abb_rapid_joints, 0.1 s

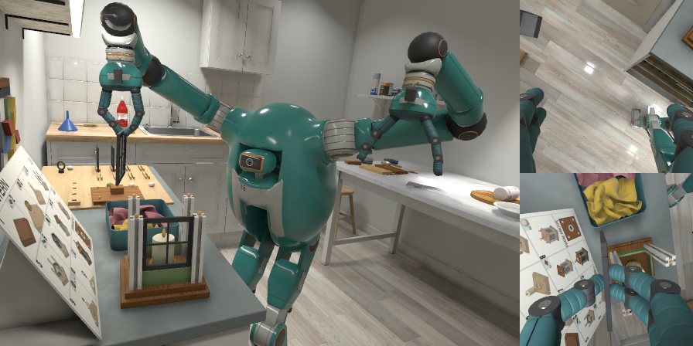R joints 125 44 -79 58 -68 106 90, 556 -114 330, -2 4 -100, -70 71 4, 0, tips 0 -9 145, 12 8 146, -12 9 147. L joints 116 124 -68 117 -67 99 -67, 324 452 339, 30 0 -95, 0 -100 0, 126, tips 0 75 145, 12 -74 147, -12 -74 147. Torso joints 455. Base. Camera 1074 581 451, -83 -51 -23, -54 84 10
T_ROB_R: MoveAbsJ [125.5,44.4,-79.2,58.1,-68.0,105.6,89.5], vmax, fine, tool0;
T_ROB_R: g_MoveTo 0.1;
T_ROB_R: Set_thumb [0.0,-8.8,145.0];
T_ROB_R: Set_index [11.5,8.2,146.5];
T_ROB_R: Set_middle [-11.5,8.5,146.6];
T_ROB_L: MoveAbsJ [116.5,124.5,-67.9,116.7,-66.6,99.5,-66.9], vmax, fine, tool0;
T_ROB_L: g_MoveTo 126.1;
T_ROB_L: Set_thumb [0.0,75.1,145.4];
T_ROB_L: Set_index [11.5,-74.1,146.5];
T_ROB_L: Set_middle [-11.5,-74.1,146.5];
Set_torso [455.2];
Set_base [0.0,0.0,0.0];

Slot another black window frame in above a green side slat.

T_ROB_R: MoveAbsJ [125.5,44.6,-79.1,58.5,-68.0,105.6,89.8], vmax, fine, tool0;
T_ROB_R: g_MoveTo 0.0;
T_ROB_R: Set_thumb [0.0,11.7,134.1];
T_ROB_R: Set_index [11.5,-8.0,139.2];
T_ROB_R: Set_middle [-11.5,-7.8,139.1];
T_ROB_L: MoveAbsJ [116.5,124.6,-67.8,116.8,-66.5,99.6,-66.9], vmax, fine, tool0;
Set_base [20.3,4.2,5.3];
